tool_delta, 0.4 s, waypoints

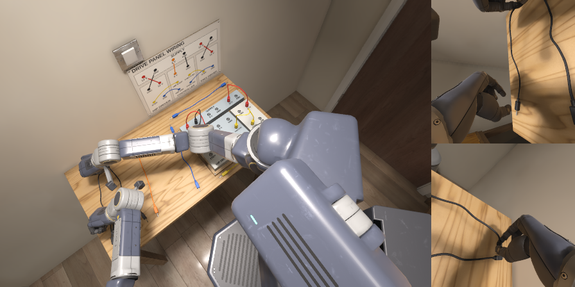R -482 901 344, -10 96 27, -96 -2 -28, 1, tips 17 35 125, 16 57 126, 7 45 63, -10 43 56, -22 42 51. L -401 896 125, -12 87 -48, 96 -3 -29, 11, tips 15 -29 125, 15 -65 125, 7 -44 74, -10 -40 66, -21 -39 60. Base. Camera 957, -3 89 45, 100 3 0

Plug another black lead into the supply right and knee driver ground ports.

R503462494503529517499t500509498i501490497m500500500r500500500l500500500 L505500506501479493499t500500500i500500500m500500500r500500500l500500500 B500500500
